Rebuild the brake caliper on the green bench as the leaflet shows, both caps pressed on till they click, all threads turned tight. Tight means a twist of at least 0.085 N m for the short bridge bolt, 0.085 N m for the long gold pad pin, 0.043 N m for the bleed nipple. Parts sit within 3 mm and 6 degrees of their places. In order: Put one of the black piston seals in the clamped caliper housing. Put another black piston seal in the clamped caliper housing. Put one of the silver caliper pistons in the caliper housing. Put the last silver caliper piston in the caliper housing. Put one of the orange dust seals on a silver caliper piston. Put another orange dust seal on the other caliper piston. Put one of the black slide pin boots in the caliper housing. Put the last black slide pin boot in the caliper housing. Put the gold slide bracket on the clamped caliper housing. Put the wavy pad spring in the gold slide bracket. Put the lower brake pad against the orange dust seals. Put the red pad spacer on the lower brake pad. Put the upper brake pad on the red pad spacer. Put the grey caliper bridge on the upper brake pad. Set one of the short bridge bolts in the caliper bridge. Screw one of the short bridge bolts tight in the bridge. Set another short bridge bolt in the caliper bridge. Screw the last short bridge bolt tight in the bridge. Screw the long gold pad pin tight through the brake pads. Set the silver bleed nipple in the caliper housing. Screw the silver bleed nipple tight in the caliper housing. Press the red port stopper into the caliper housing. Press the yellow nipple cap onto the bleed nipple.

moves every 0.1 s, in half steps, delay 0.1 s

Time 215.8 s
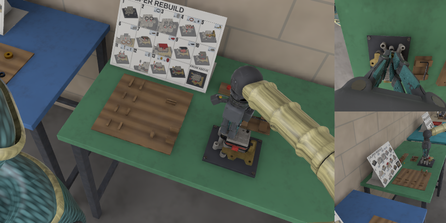C552 R565717404500600500557500582008e599634291

R498500499
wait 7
R498500499500500500510
R498500499500500500504
R500498500
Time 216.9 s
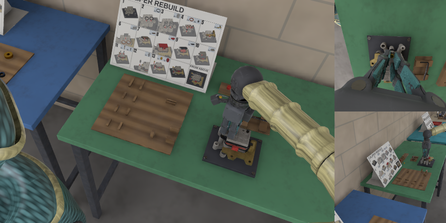C552 R565718403500600500557500582018e599634291

R511500499
R520500498
R499502508
R473500523
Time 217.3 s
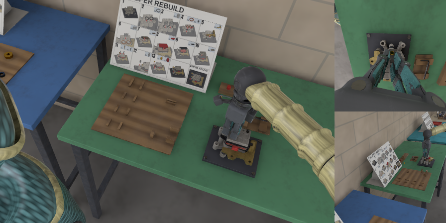C552 R567718403500600500557500582013e599634291

R467500516
R478498497
R505498479
R533498471
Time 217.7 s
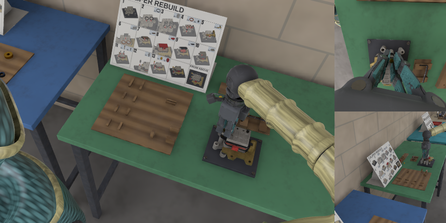C552 R563718405500600501556499583015e599633292

R539498479
R519498500
R490498522
R465500530
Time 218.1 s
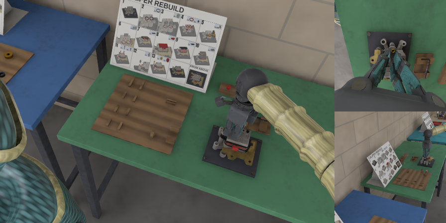C552 R568718403500600500557500582014e599634290

R461500521
R477498499
R505498479
R531500470
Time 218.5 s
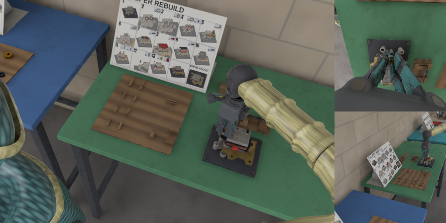C552 R562718405500600500556500583014e598632294

R535502478
R522500499
R491498520
R465500530
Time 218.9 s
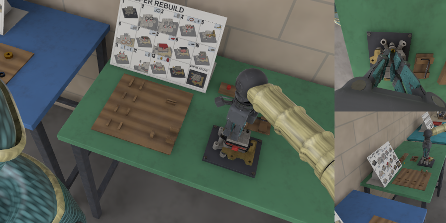C552 R567718403500600500557500582014e599634290

R464500520
R480500497
R508500477
R531498470
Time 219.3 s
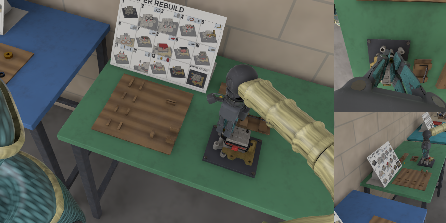C552 R563718404500600501556499583014e599633292

R534498482
R516498503
R489500521
R468500527
